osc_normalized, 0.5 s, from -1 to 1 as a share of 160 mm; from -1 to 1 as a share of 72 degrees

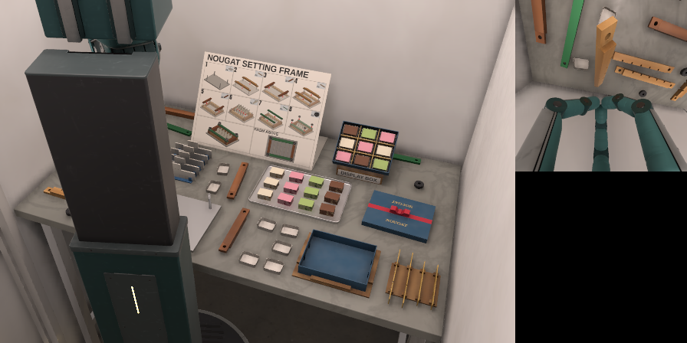R 523 217 183, -2 15 -99, -84 53 9, 2, tips 0 -11 147, 8 5 148, -5 3 146. Base. Camera -887 -339 1012, 77 6 -63, 7 -100 0

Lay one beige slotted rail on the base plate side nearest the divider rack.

[-0.001, 0.003, 0.000, 0.000, 0.000, 0.000, 0.93, 0.000, -0.009, 0.018, -0.004, 0.025, 0.022, -0.009, 0.008, 0.014, 0.000, 0.000, 0.000]
